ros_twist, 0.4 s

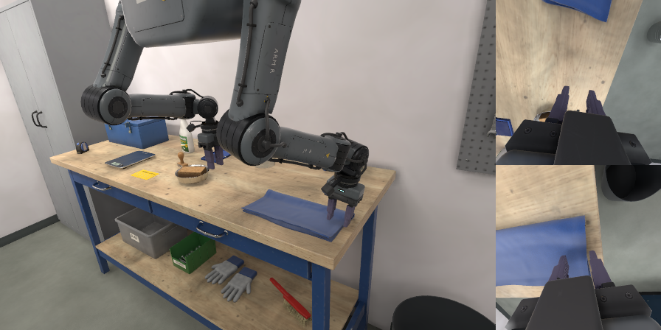R 298 -176 31, -3 14 -99, 17 -97 -14, 42. L 181 269 137, 0 0 -100, -98 -18 0, 35. Base. Camera -385 -606 528, 59 72 -37, 75 -66 -8

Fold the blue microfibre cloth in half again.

right_twist: {linear: {x: -0.001, y: 0.001, z: -0.008}, angular: {x: 0.00, y: 0.00, z: -0.02}}
right_gripper: {position: 0.042}
left_twist: {linear: {x: 0.000, y: 0.000, z: 0.000}, angular: {x: 0.00, y: 0.00, z: 0.00}}
left_gripper: {position: 0.035}
cmd_vel: {linear: {x: 0.000, y: 0.000}, angular: {z: 0.000}}
